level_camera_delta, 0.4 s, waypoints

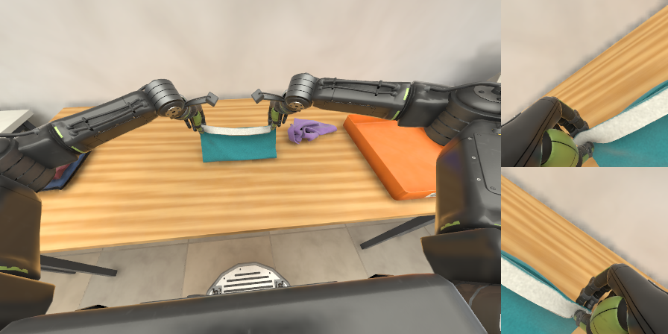R 81 393 500, -9 99 5, -8 -5 100, 4, tips 16 40 123, 21 59 125, 5 59 125, -12 54 122, -27 57 109. L -175 393 477, 7 100 7, 8 6 -100, 2, tips 15 -42 122, 20 -60 125, 4 -58 124, -12 -54 122, -28 -57 109. Base. Head -5 52. Camera 526, 0 79 61, 100 0 0

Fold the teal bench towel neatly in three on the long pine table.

R498520549501500500496t502515494i499491497m500497499r500500500l500500500 L498523547500500500498t502487495i500510497m500503499r500500500l500499500 B500500500
